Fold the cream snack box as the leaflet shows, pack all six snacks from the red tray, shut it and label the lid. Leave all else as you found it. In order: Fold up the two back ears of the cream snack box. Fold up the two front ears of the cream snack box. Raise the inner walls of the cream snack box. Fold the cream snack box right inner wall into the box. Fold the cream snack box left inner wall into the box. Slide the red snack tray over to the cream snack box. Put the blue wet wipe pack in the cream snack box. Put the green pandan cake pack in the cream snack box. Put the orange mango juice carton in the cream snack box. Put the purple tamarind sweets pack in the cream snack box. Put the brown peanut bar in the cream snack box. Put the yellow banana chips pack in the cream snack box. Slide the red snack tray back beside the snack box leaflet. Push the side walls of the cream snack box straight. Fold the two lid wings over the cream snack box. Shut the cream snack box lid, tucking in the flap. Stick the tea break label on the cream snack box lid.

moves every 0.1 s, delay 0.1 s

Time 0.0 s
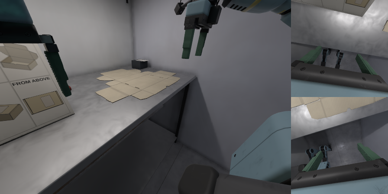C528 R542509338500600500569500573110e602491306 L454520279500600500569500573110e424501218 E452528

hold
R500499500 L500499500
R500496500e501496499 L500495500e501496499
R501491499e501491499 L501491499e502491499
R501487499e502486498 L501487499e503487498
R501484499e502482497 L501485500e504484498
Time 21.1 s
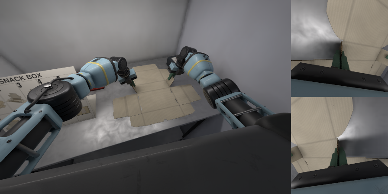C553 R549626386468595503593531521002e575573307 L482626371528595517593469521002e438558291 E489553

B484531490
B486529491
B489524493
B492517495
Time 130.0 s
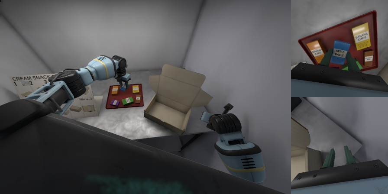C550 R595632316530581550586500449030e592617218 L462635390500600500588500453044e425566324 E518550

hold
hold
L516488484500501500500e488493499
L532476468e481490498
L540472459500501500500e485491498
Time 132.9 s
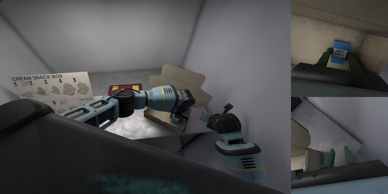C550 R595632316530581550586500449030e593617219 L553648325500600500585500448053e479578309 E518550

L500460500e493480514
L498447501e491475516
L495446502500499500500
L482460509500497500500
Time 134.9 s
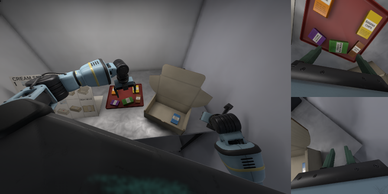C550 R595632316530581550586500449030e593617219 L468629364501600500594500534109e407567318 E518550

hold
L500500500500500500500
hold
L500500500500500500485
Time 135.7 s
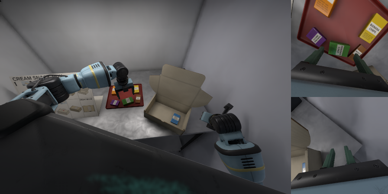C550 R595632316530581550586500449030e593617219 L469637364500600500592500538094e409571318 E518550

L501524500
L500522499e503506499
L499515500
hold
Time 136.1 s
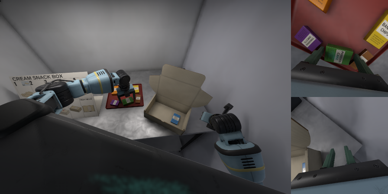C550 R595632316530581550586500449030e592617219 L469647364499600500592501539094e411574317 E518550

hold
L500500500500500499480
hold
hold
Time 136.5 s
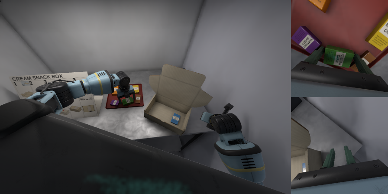C550 R595631316530581550586500449030e593617219 L469647364500600500592500539085e410574317 E518550

hold
L500499500
L501483500500500500495
L501460500
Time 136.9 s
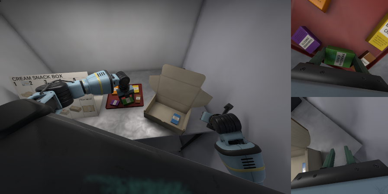C550 R595632316530581550586500449030e593617218 L469645364500600500592500539079e410573317 E518550

L501461500
L501482500
hold
hold
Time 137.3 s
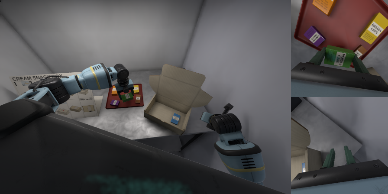C550 R595632316530581550586500449030e592617219 L469635364500600500592500539079e408570318 E518550

hold
hold
L519481495500490500500
L539463490500480500500
L547464487500477501500e528490513
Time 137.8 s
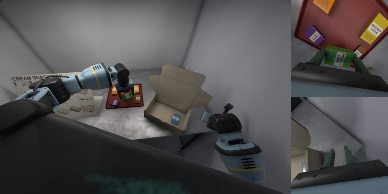C550 R595631316530581550586500449030e593617218 L475629363501600500587499548079e413568320 E518550

L544479486499480501500
L548490483500483500500
L553496478500486499500
L559499472500489500500
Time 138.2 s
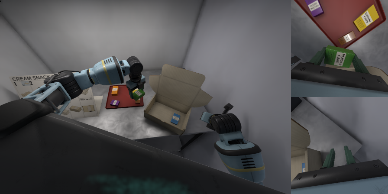C550 R595632316530581550586500449030e593617219 L495621356500600500570500571079e427569323 E518550

L562500470500490500500e549504503
L560501471500491500500e549503500
L555501473500492499500e547503497
L551503475500492499500e545504494
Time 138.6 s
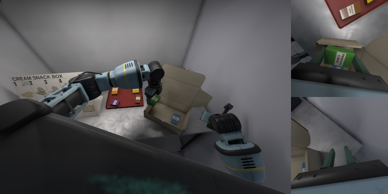C550 R595632316530581550586500449030e592617219 L520621343500600500559501581079e448570323 E518550

L546506477501493500500e542504492
L531520484500496500500e529509491
L515535493500498499500
L503545499
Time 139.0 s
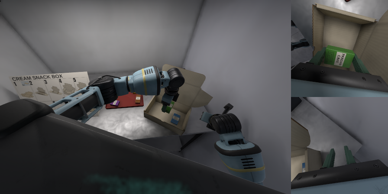C550 R595632316530581550586500449030e592617219 L536627334499600500552501585079e461574319 E518550

L499546500
L499537500
L500526500501500500514
L500514500501500500509
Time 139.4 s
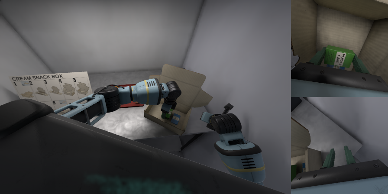C550 R595631316530581550586500449030e593617219 L537645334500600500552500586081e462581315 E518550

L500505500500500500500
hold
L500495500
L500475500e497487508
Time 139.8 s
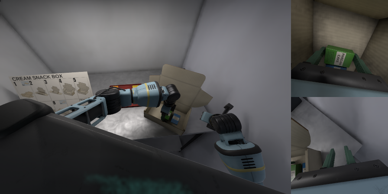C550 R595631316530581550586500449030e593617219 L537647334500600500552500586088e462582315 E518550

L499453501
L496444503500499500500
L489450506499498500500
L472467515499496499500
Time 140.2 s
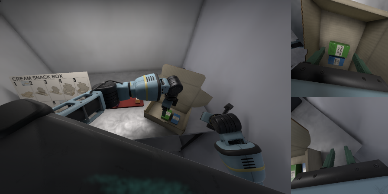C550 R595632316530581550586500449030e593617219 L535628335500600500551500586088e459573320 E518550

L453485524499493498500e454494510
L440496530498491498500e443497507
L436498533498490497500e442498502
L434500536498489497500e444498497
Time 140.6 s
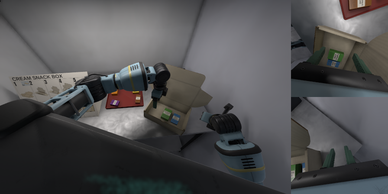C550 R595632316530581550586500449030e593617218 L515621346504600499541500591088e437571323 E518550

L436500541499488496511e450496495
L448503543499487496500e466496495
L462506544499486496514
L474507551499484495500
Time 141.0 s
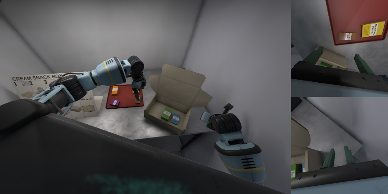C550 R595632316530581550586500449030e593617219 L491622364510599498524500597105e422570322 E518550

L480511556499482494500
L485512551500484495500
L488511544501486496500
L490510538501488496500
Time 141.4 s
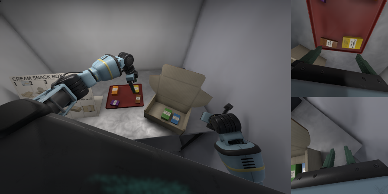C550 R595632316530581550586500449030e593617219 L483627386518598499500501600109e430569323 E518550

L495506523501493498500
L499503508
hold
hold
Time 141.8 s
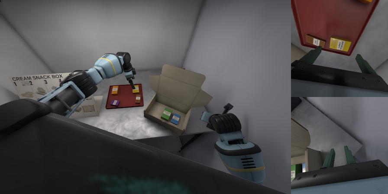C550 R595632316530581550586500449030e592617219 L481629394521598501491501600109e435568324 E518550

hold
L475500497500501508500
L449500494499502516500
L436500494498503518500e471493498
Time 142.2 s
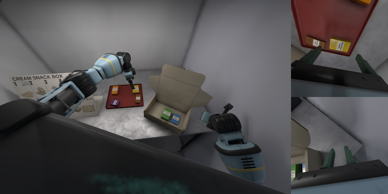C550 R595632316530581550586500449030e592617219 L473629393513599502492499600109e429568324 E518550

L438500494498504518500e474492498
L438499494499503519500e475493497
L443498494499503518500
L463499497499502511500
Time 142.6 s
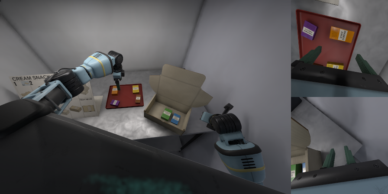C550 R595632316530581551586500449030e593617219 L447629391485599500497499600109e419565323 E518550

L487500499
hold
hold
hold
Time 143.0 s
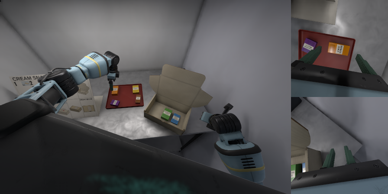C550 R595632316530581550586500449030e592617219 L440629391479598500498500600109e418565323 E518550

hold
L503513501500499500493
L506524502500498500486
L505527502
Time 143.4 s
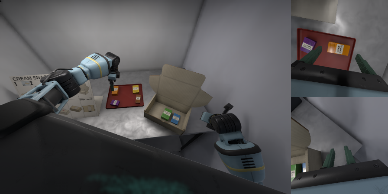C550 R595632316530581550586500449030e593617219 L442634391479598499497500600095e421567323 E518550

L503520502
L501518500
L500517500
L500517500
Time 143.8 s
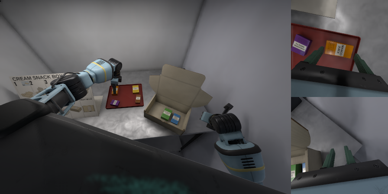C550 R595632316530581550586500449030e593617219 L442642392479598499496500600095e426570323 E518550

L500516500
L500511500
hold
hold
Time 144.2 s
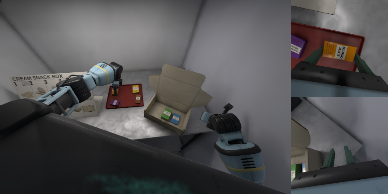C550 R595632316530581550586500449030e593617219 L443647392479598500497500600095e428572322 E518550

L499499500500500500489
hold
hold
hold
L500496500
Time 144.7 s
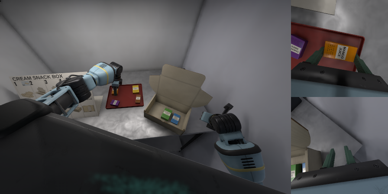C550 R595632316530581550586500449030e593617219 L442647392479598499497500600089e428572322 E518550

L500477500500500500494
L500460501
L500468500
hold
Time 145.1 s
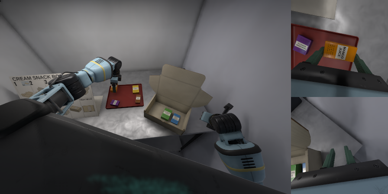C550 R595632316530581551586500449030e593617219 L442635392480598500497499600089e422568323 E518550

hold
hold
hold
L500499500
L503498498
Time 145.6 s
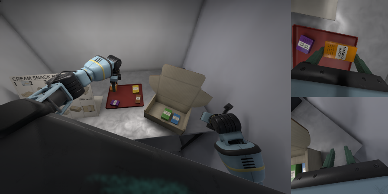C550 R595632316530581550586500449030e593617219 L442635392479598499497500600089e422568323 E518550

L520490487500504500500e491496500
L538482475500508501500e488495499
L549478468499510501500e494496499
L554479465499511500500e502498501
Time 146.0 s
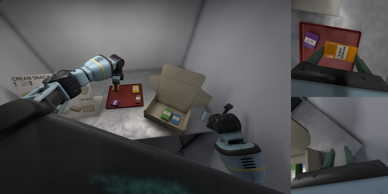C550 R595632316530581550586500449030e593617219 L453630384479598502504499600089e419567322 E518550

L556481464499511500500e509499503
L555485464499511500500e516500504
L554489466499511500500e521502504
L552492469500510500500e525503504
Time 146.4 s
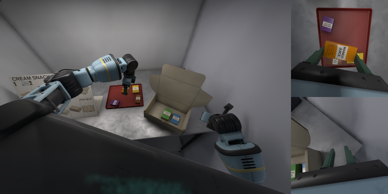C550 R595631316530581550586500449030e593617219 L476622369479598504521500598089e425566324 E518550

Re503499499 L552497469500510500500e530504503
L555498470500510500500e536503502
L558499469499511500500e542503501
L559501468499511500500e545504499
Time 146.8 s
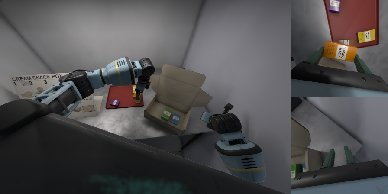C550 R595631316530581551586500449030e593617219 L499621355480598508535500593089e440568324 E518550

L558502470500511500500e546503496
L554503473501510499500e545502493
L539515481500507499500e533507491
L522531489500504500500e521513490
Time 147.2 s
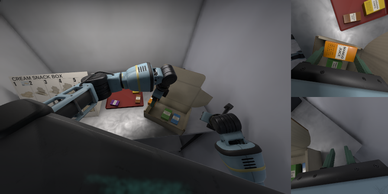C550 R595631316530581550586500449030e593617219 L523622342482598510549500587089e458570321 E518550

L508543496e511519491
L503546499e506520490
L500541500500500499500e504517491
L500530500500500499514e503511493
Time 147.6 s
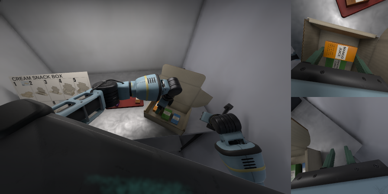C550 R595632316530581550586500449030e593617218 L526641340481598510551501586089e462578317 E518550

L499517500500500500509
L499507500
hold
L500498500
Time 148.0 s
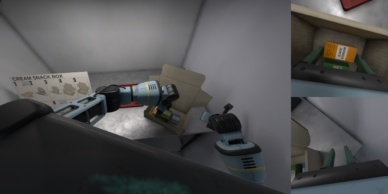C550 R595632316530581550586500449030e593617219 L526647341482598510551501586098e463579316 E518550

L500480500
L500456500
L497445501500501500500
L491448502500503500500e486477513
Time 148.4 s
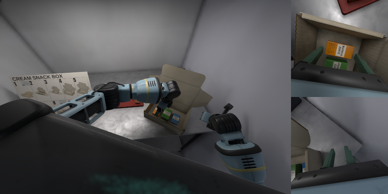C550 R595632316530581551586500449030e593617219 L526635341482598511552500586098e460574319 E518550

L475464507499509499500e469482514
L456481514497516498500e449489512
L438494519496521498500e433494507
L430496521497524497500e425493500
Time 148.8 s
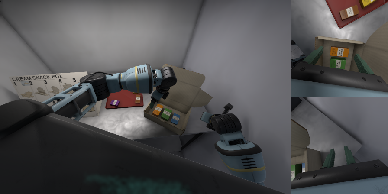C550 R595632316530581550586500449030e593617219 L512621345486598511566501575098e440568324 E518550

L429500519496526497500e426493493
L432502517496527498493e433492488
L438504514496527498500e442492485
L442505512495527498500e450492482
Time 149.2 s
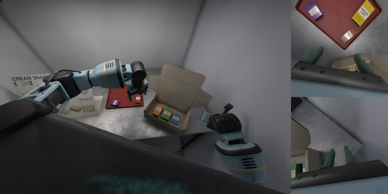C550 R595632316530581550586500449030e593617218 L483621353494599510589501545091e411565321 E518550

L442509511495529499500e456492481
L441511511495530499500
L442514510494530500500
L445512510495529500500
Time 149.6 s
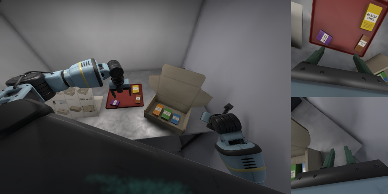C550 R595632316530581550586500449030e593617218 L458625359499600504600500503091e393562312 E518550

L462509507497520500500
L485503503499508500500
L499501500
hold
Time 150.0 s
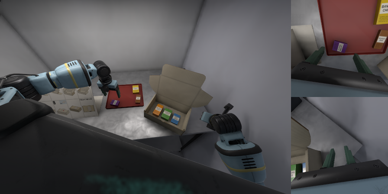C550 R595631316530581550586500449030e593617219 L445628361500600500598500480091e389561310 E518550

hold
hold
L502514500500501500489
L504527501500503500500
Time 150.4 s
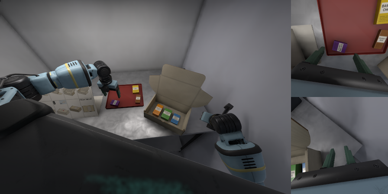C550 R595631316530581550586500449030e593617219 L445629361500600500598500480091e390562310 E518550

L503531501
L501527501
L500527499e506507501
L499526499500500500474e505507501
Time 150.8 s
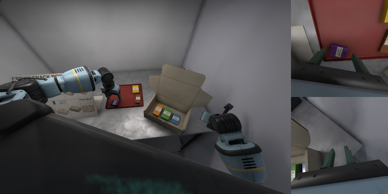C550 R595632316530581550586500449030e593617219 L446642361500600500597500478080e393567310 E518550

L500515500
hold
hold
L500497501
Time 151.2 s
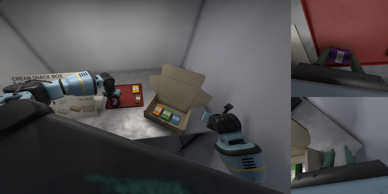C550 R595631316530581550586500449030e593617219 L446647361500600500597500477059e394568311 E518550

L500476501500500500494
L500456501
L500465500
L500488499
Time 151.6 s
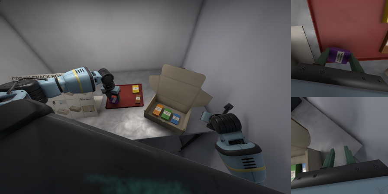C550 R595631316530581551586500449030e593617219 L446635362500600500597500477059e391563310 E518550

hold
hold
hold
hold
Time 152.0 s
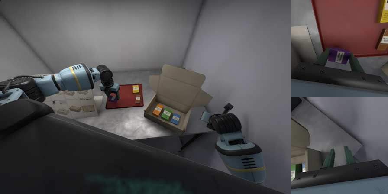C550 R595632316530581550586500449030e593617219 L446634361500600500597500477059e391563310 E518550

L526487495500486500500
L552475491500473500500
L565472489501468501500e534499522
L564477489500467500500e538499522
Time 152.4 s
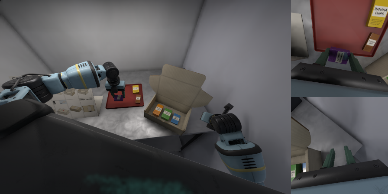C550 R595631316530581550586500449030e593617219 L464626358500600500600500509059e400564316 E518550

L560484489500468500500
L556491490500470500500
L558496488500471500500
L563499485500472499500
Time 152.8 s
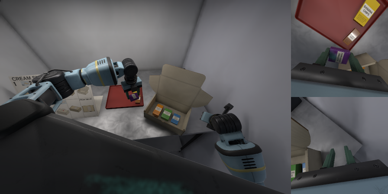C550 R595631316530581550586500449030e593617219 L489622353499600500585501552059e419566322 E518550

L565500483500472499500e554506508
L563502483501473500500
L555506485501477500500
L544516487500482500500
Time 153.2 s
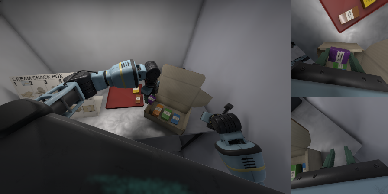C550 R595632316530581550586500449030e593617219 L515623345499600500560501580059e441569324 E518550

L525530493500489499500
L509541498
L500540500e503515494
L499528500501500500514
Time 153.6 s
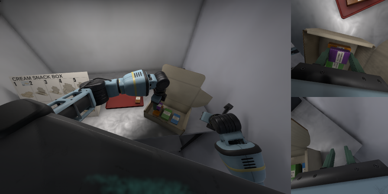C550 R595632316530581550586500449030e593617218 L522638343500600499551501586059e449576321 E518550

L500514500501500500509
L500505500
hold
L499496500
